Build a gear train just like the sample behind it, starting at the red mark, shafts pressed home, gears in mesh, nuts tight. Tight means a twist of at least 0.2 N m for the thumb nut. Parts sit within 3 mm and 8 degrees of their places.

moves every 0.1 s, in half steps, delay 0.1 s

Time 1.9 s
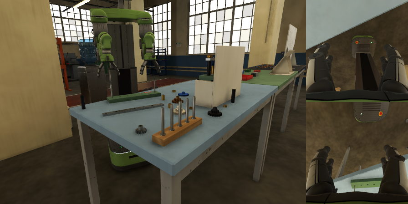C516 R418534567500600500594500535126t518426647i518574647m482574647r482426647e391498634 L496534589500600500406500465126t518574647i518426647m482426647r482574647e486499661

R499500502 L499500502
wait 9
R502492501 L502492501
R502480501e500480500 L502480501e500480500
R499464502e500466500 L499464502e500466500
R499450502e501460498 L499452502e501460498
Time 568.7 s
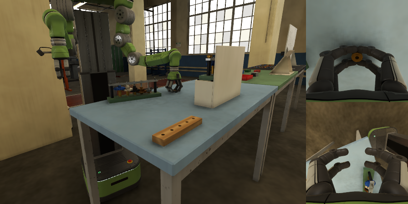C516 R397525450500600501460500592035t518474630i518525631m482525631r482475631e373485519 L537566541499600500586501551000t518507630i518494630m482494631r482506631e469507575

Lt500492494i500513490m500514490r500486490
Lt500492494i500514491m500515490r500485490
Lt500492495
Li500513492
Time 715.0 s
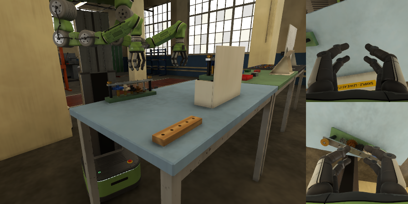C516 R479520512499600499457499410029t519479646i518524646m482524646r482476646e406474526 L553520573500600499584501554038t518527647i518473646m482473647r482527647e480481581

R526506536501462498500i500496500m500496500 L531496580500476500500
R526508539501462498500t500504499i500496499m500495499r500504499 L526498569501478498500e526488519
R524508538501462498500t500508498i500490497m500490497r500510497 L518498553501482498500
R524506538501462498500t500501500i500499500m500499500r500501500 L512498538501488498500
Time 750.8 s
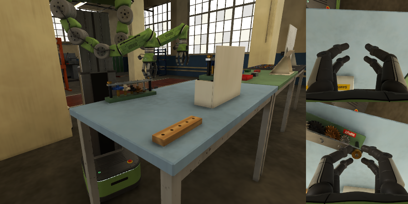C516 R496535532499600500540500592019t519482646i518518646m482518647r482482647e421493532 L560520593500600499570501571038t518527647i518473646m482473647r482527647e486479586

R497498500500416500500
R497498500500416500500
R496500499500418500500
R497498500500418500500
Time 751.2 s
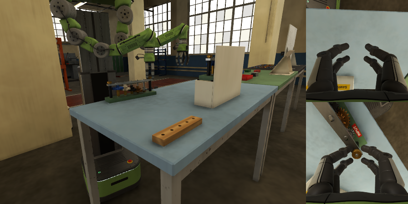C516 R496535531500600500478499598019t519482646i518518646m482518647r482482647e421491532 L560520593500600499570501571038t518527647i518473646m482473647r482527647e486479586

R497498500500418500500
R497500500500416500500
R497498500500416500500
R497496500500418497500
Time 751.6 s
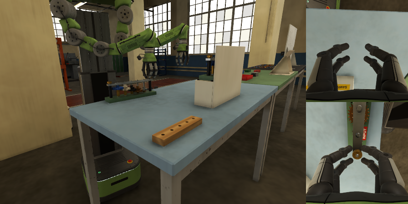C516 R496535532499600500421499561019t519482646i518518646m482518647r482482647e421489532 L560520593500600499570501571038t518527647i518473646m482473647r482527647e486479586

R496498502501418498500
R496500502500418500500
R497498500500416500500
R497498500500416500500
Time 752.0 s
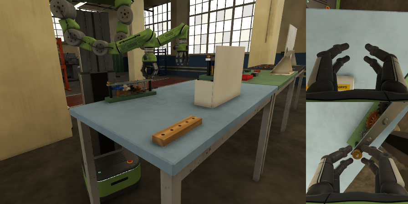C516 R496535532499600500400499503019t519482646i518518646m482518647r482482647e420488532 L560520593500600499570501571038t518527647i518473646m482473647r482527647e486479586

R497498500500418500500
R497498500500418500500
R497498500501418498500
R497498500501418498500
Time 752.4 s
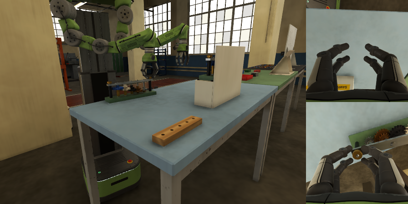C516 R496535532499600500413499451019t519482646i518518646m482518647r482482647e420485532 L560520593500600499570501571038t518527647i518473646m482473647r482527647e486479586

R497498500500416500500
R497500500500416500500
R496500502500418500500
R497498500500418500500
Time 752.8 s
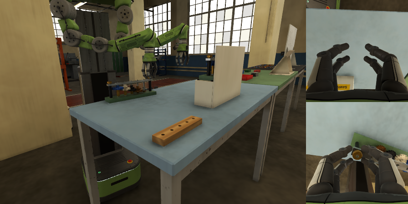C516 R496535532499600500457500409019t519482646i518518646m482518647r482482647e420483532 L560520593500600499570501571038t518527647i518473646m482473647r482527647e486479586

R497498500501416498500
R497498500501424498500
R494498501500436500500
R497498500500452500500
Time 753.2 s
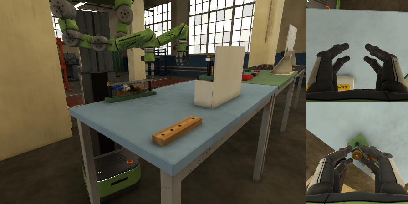C516 R496535532500600500514500401019t519482646i518518646m482518647r482482647e419481532 L560520593500600499570501571038t518527647i518473646m482473647r482527647e486479586

R497500500500464500500 L497498500
R497498500500476500500
hold
hold
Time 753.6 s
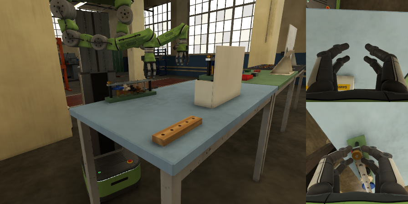C516 R496535532499600500538500407019t519482646i518518646m482518647r482482647e419480532 L560520593500600499570501571038t518527647i518473646m482473647r482527647e486479586

hold
Rt500504500i500495500m500495500r500506500
hold
Rt500504500m500495500r500506500
Rt500504501i500495500m500495500r500506500
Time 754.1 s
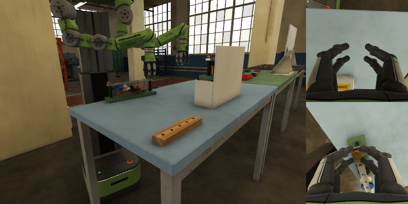C516 R496535532499600500538500407012t519485646i518514647m482515647r482486647e419480532 L560520593500600499570501571038t518527647i518473646m482473647r482527647e486479586

Rt500504501i500495500m500495500r500506500
Rt500505500i500495500m500495500r500506500
Rt500506500i500495500m500495500r500506500
Rt500506500i500495500m500494500r500502500
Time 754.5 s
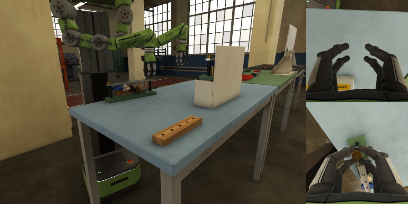C516 R495535532499600500537500407001t519491647i518508647m482509647r482492647e419480532 L560520593500600499570501571038t518527647i518473646m482473647r482527647e486479586

Rt500501499i500499499m500498499r500503498
Rt500503498i500494497m500494497r500508496
R499498502500506500500t499506496i500489494m500489494r500514493
R499498502500516500500t500510495i500485492m500485492r500518491
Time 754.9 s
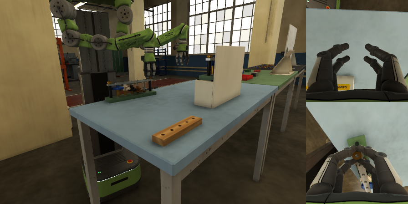C516 R495535532499600500537500407000t519493646i518507646m482507646r482493647e419480532 L560520593500600499570501571038t518527647i518473646m482473647r482527647e486479586

R499498502498530499500
R497496500500542497500i500485493m500485493
R497496500501554498500t500509496
R500498500500562500500r500514493
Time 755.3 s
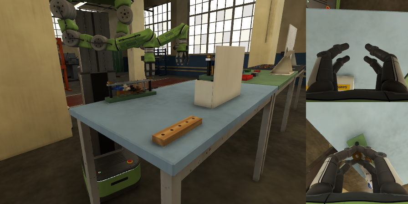C516 R495535532500600500512500401000t519495645i518504645m482504645r482497645e419482532 L560520593500600499570501571038t518527647i518473646m482473647r482527647e486479586

R499498502500568500500
R499498502498568499500t499509495
R499500502500570500500
R499498502500570500500
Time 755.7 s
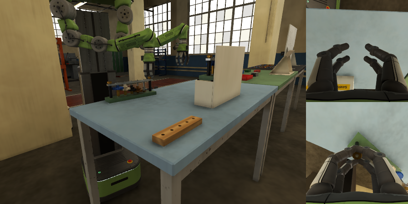C516 R496535532500600500457500410000t519495645i518502644m482506646r482499645e419484532 L560520593500600499570501571038t518527647i518473646m482473647r482527647e486479586

R498498499500568500500m500484492
R497498500500568500500
R499498502498570499500
R499498502498570499500
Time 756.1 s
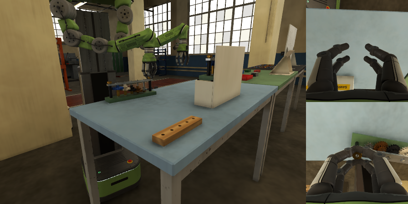C516 R496535532500600500418500443000t518495645i518502644m482506646r482499645e420486532 L560520593500600499570501571038t518527647i518473646m482473647r482527647e486479586

R497498500500570500500
R497498500500570500500
R499498502500568500500
R499498502500568500500
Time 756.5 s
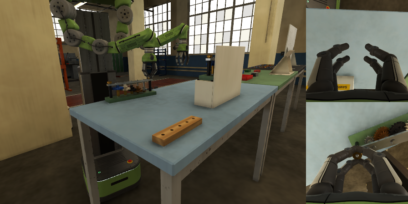C516 R496535532500600500400500490000t518495645i518502644m482506646r482499645e420487532 L560520593500600499570501571038t518527647i518473646m482473647r482527647e486479586

R497498500500570500500
R497498500500570500500
R497498500500570500500
R496498502500568500500
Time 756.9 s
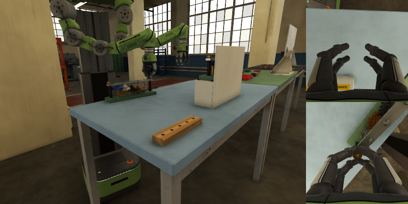C516 R496535532500600500406499535000t518495645i518502644m482506646r482499645e420489532 L560520593500600499570501571038t518527647i518473646m482473647r482527647e486479586

R498498503500568500500
R499498502500570500500t500508497i500491496m500487494r500510495
R498498503500570500500t500509496i500489495m500485493r500512494
R498498503500568500500t500510496i500488494m500484492r500513494
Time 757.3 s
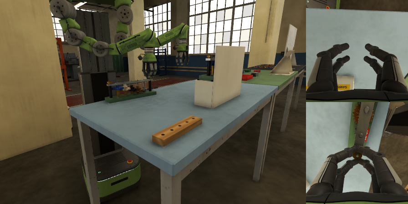C516 R496535531500600501436499577000t519494646i518502644m482506646r482499645e421491532 L560520593500600499570501571038t518527647i518473646m482473647r482527647e486479586

R498498503500568500500t500510495
R499498502500570500500
R499498502499564502500r500513493
R499498502500558500500
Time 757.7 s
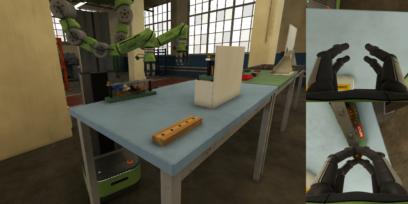C516 R496535531500600500482500598000t519494646i518502644m482506646r482499645e421492532 L560520593500600499570501571038t518527647i518473646m482473647r482527647e486479586

R499498502500548500500
R499498502500536500500
R499500502500522500500
R499498502500510500500
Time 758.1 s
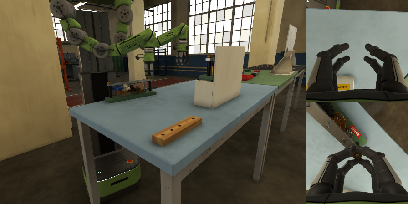C516 R496535531499600500516500599000t519494646i518502644m482506646r482499645e421493532 L560520593500600499570501571038t518527647i518473646m482473647r482527647e486479586

hold
hold
R499498502498510499500
R499498502498524499500
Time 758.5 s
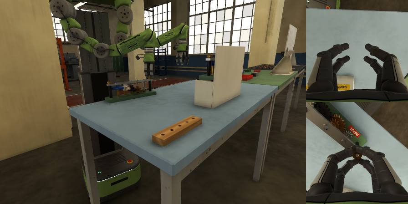C516 R496535531500600500521500598000t519494646i518502644m482506646r482499645e421493532 L560520593500600499570501571038t518527647i518473646m482473647r482527647e486479586

R499498502500536500500
R499498502500546500500
R499498502500558500500
R499498502500566500500
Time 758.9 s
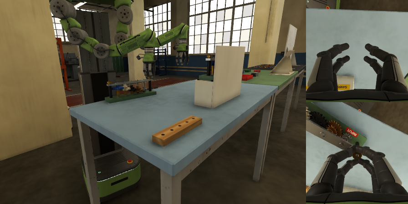C516 R496535531499600500547500588000t519494646i518502644m482506646r482499645e422493532 L560520593500600499570501571038t518527647i518473646m482473647r482527647e486479586

R499498502501570498500
R499498502500570497500
R499498502498570499500
R497498500500570500500
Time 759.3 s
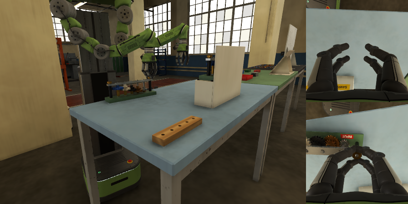C516 R496535531500600500588500547000t519494646i518502644m482506646r482499645e422495532 L560520593500600499570501571038t518527647i518473646m482473647r482527647e486479586

R497498500500572500500
R497498500500572500500
R497498500500570500500
R497498500500570500500
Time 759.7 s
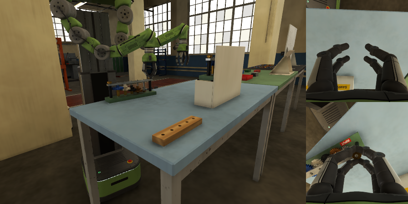C516 R496535531500600500600500496000t519494646i518502644m482506646r482499645e422495532 L560520593500600499570501571038t518527647i518473646m482473647r482527647e486479586

R497498500500570500500
R497498500500568500500t500509496i500490495m500485493r500511494
R497498500498562499500t500508496i500492496m500487494r500510495
R499498502498554499500t500507497i500493497m500489495r500508496
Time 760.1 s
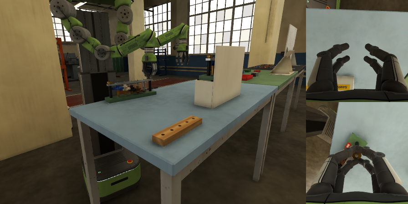C516 R496535531500600500586500449000t519494646i518502644m482506646r482499645e422496532 L560520593500600499570501571038t518527647i518473646m482473647r482527647e486479586

R499498502500542500500
R498498503501530498500i500492496m500488494r500509495
R498498503500516500500t500509496i500490495m500486493r500511495
R498498503500506500500t500510495i500489494m500484492r500512494
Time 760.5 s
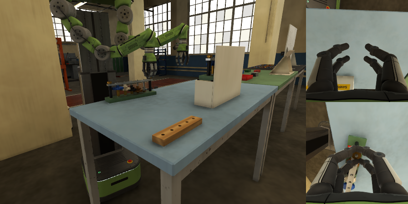C516 R496535531500600500572500430000t519494646i518502645m482507646r482499645e422496532 L560520593500600499570501571038t518527647i518473646m482473647r482527647e486479586

Ri500488494r500513494
Rt500510495m500483492r500513493
Rm500484492
Rt500505497i500495496m500490494r500506496
Rt500495499i500507500m500502498r500493500
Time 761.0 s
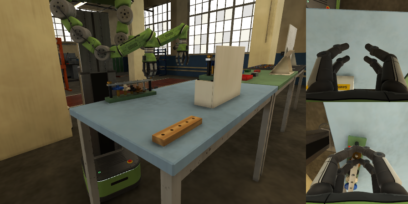C516 R496535531500600500570500429000t519494646i518502645m482507647r482499645e422496532 L560520593500600499570501571038t518527647i518473646m482473647r482527647e486479586

Rt500488501i500515502m500510500r500484502
Ri500515502m500511500r500483502
Ri500512502r500481503
Rm500505501r500485503
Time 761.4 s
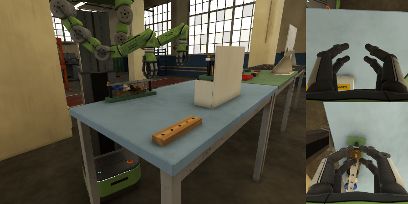C516 R496535532500600500571500429018t519483647i518517646m482517646r482482646e422496532 L560520593500600499570501571038t518527647i518473646m482473647r482527647e486479586

Rr500494501
R496500499500498500500r500501501
R497500498500488500500r500503500
R497498500500476500500r500503500
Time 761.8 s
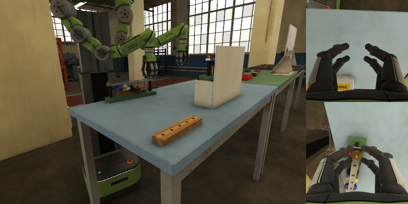C516 R496535532500600500573500432020t519482647i518518646m482518647r482480647e422496532 L560520593500600499570501571038t518527647i518473646m482473647r482527647e486479586

R497498500500462500500
R496498502500450500500
R497498500500436500500
R497498500500424500500
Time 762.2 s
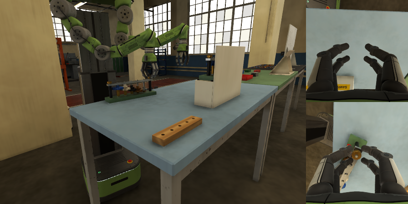C516 R496535532500600500595500469020t519482647i518518646m482518647r482481647e422496532 L560520593500600499570501571038t518527647i518473646m482473647r482527647e486479586

R496498499500418500500
R496498499500418500500
R497498500500418500500
R499498502500418500500
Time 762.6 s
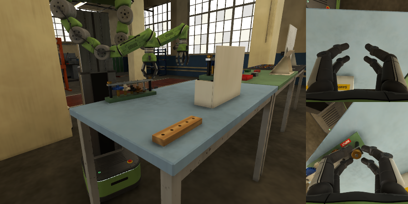C516 R496535531500600500595500530020t519482647i518518646m482518647r482481647e422495532 L560520593500600499570501571038t518527647i518473646m482473647r482527647e486479586

R496500502500416500500
R496498502501416498500
R497498500500418500500
R496498499500418500500
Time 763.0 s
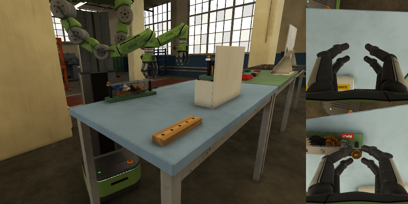C516 R496535531500600500560500580020t519482647i518518646m482518647r482482647e422494532 L560520593500600499570501571038t518527647i518473646m482473647r482527647e486479586

R497498500500416500500
R497498500500416500500
R497500500500418500500
R496500502500418500500
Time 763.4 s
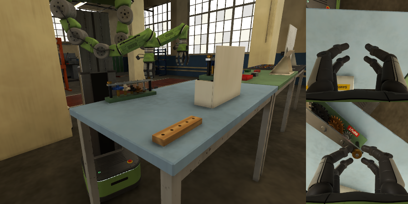C516 R496535531500600500510500600020t519482647i518518646m482518647r482482647e421493532 L560520593500600499570501571038t518527647i518473646m482473647r482527647e486479586

R496498502500416500500
R497498500500416500500
R497498500500418500500
R497498500500418500500
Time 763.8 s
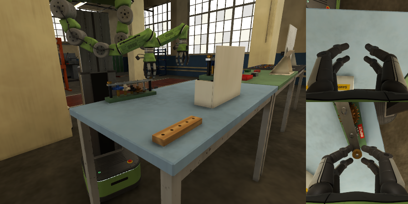C516 R496535532499600500443500582020t519482647i518518646m482518647r482482647e421491532 L560520593500600499570501571038t518527647i518473646m482473647r482527647e486479586

R497498500500416500500
R497498500500416500500
R497498500500418500500
R496498502500418500500
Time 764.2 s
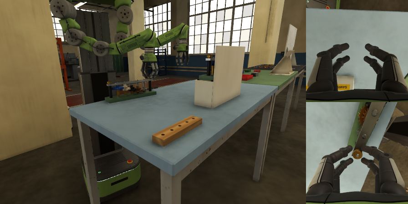C516 R496535532499600500409499541020t519482647i518518646m482518647r482482647e421489532 L560520593500600499570501571038t518527647i518473646m482473647r482527647e486479586

R496498502501418498500
R497498500501416498500
R497498500500416500500
R497498500500418500500
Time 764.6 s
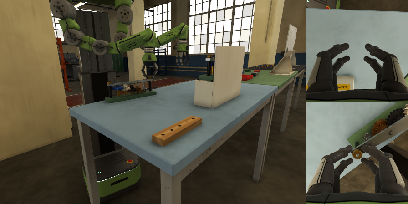C516 R496535532499600500402499480020t519482647i518518646m482518647r482482647e420487532 L560520593500600499570501571038t518527647i518473646m482473647r482527647e486479586

R497498500500418500500
R497498500500418500500
R497498500501416498500
R497500500501416498500
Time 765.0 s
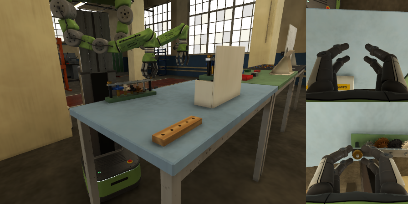C516 R496535532499600500432500427020t519482647i518518646m482518647r482482647e420485532 L560520593500600499570501571038t518527647i518473646m482473647r482527647e486479586

R497500500500418500500
R497498500500418500500
R497498500500416500500
R496498502500420500500
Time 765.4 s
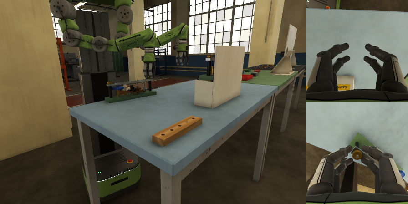C516 R496535532499600500487500401020t519482647i518518646m482518647r482482647e420482532 L560520593500600499570501571038t518527647i518473646m482473647r482527647e486479586

R496498502500430500500
R497498500501444498500
R497498500501458498500
R497498500500470500500
